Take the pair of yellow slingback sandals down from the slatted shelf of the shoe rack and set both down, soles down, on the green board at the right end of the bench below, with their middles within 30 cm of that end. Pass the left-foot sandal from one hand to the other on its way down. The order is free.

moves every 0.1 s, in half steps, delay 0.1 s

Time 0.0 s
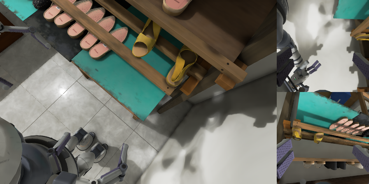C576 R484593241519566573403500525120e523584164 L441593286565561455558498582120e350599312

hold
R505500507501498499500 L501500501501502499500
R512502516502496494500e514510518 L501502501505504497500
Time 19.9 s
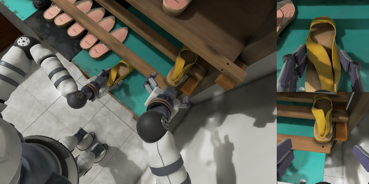C576 R537625284539570559584500445120e533594185 L484675311550561561577500436069e408635323

R508504512 L500500500500500500525
R517510526
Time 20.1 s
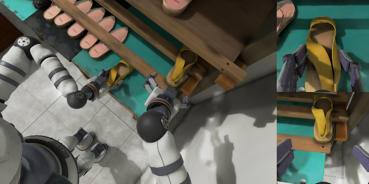C576 R538625284539570559584500445120e533594185 L484675311550561561577501436069e408635323

R534520552
R545526570500498500500e503514556
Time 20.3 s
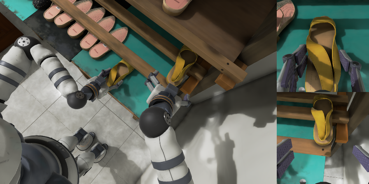C576 R540626287539571559584500445120e533594187 L484675311550561561577501436071e408635323

R553530579e500522567
R551532578500496500500e498522565 L500500500
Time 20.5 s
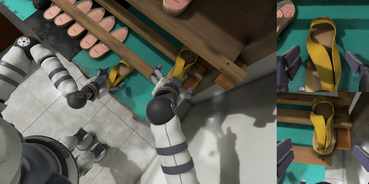C576 R544629294538571559584500446120e533595193 L484675311550561561577500436094e408635323

R542524564501498499500e496518553 L495488493e500478500
R533524548e497518543 L488480487e504462501
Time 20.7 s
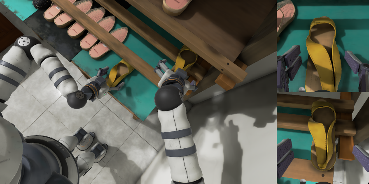C576 R549632302537572559585500447120e533597199 L484675311550561561577500436094e408635323

R522518530 L479458476e507436498
R514512518 L476446470e507424495
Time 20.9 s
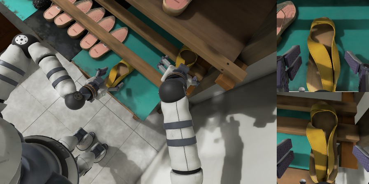C576 R552634306537572559584500447120e533599204 L483673309551561561577500436094e408632323

R506502508 L480456477e505440494
hold
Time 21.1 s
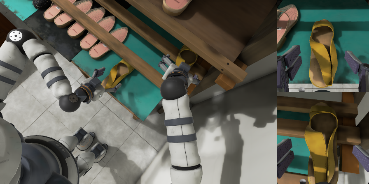C576 R553635308538571559585500447120e532600206 L481667306551560561577500436094e409625323

hold
R500498500501500499460
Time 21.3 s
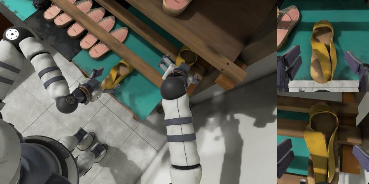C576 R553635308538571559584500447120e532600206 L480666306550561561577500436094e409622323

R500498500501500499460
R500500500500500500460
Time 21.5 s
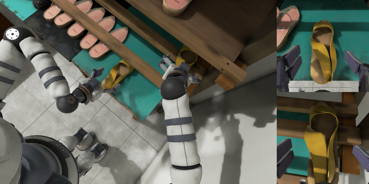C576 R553635308538571560585500447120e532600206 L480666306550561561577500436094e409621323

L500500500
R500500500500500500460
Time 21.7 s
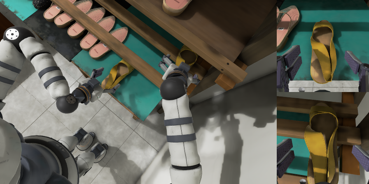C576 R553635308538571560585500447112e532600206 L480666306550561561577500436094e409621323

R500500500500500500460
R500500500500500500460
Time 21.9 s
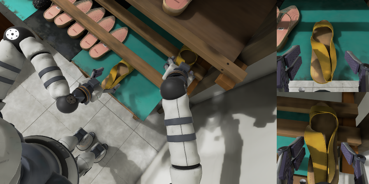C576 R553635308538571560585500447080e532600206 L480666306550561561577500436094e409621323

R500500500500500500460
R500500500500500500460
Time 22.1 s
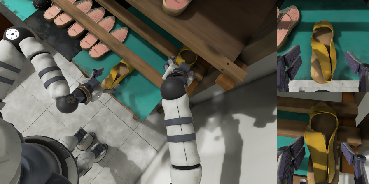C576 R553635308538571560585500447074e532600206 L480666306550561561577500436094e409621323

R500500500500500500460
R500500500500500500490
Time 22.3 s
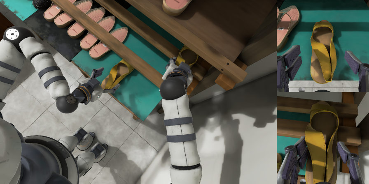C576 R553635308538571560584500447064e532600206 L480666306550561561577500436094e409621323

R500500500500500500490
R500498500500500500490 L499494499
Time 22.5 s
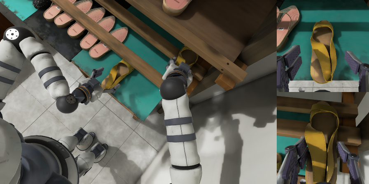C576 R553635308538571559584499446063e532600206 L480666306550561561577500436094e409621323

R500492500 L497460495e497452495
R500484500 L492422491e491426489
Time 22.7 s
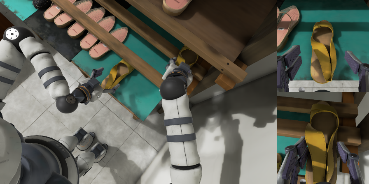C576 R553635308538571559584499446063e532600206 L480664305550561561577500436094e409619323

R500478500 L494394492e484420488
R500480500 L496394496e481436488
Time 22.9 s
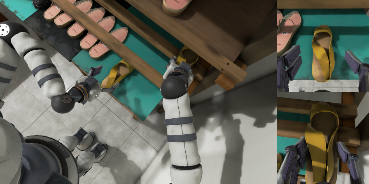C576 R553633308538571559584499447063e532600206 L479657304551561561577500436094e409614322

R499488501 L500428500
L501466501
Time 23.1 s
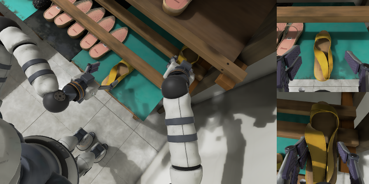C576 R553631308538571559584500446063e532599206 L479645304551561561577500436094e406606320

hold
hold
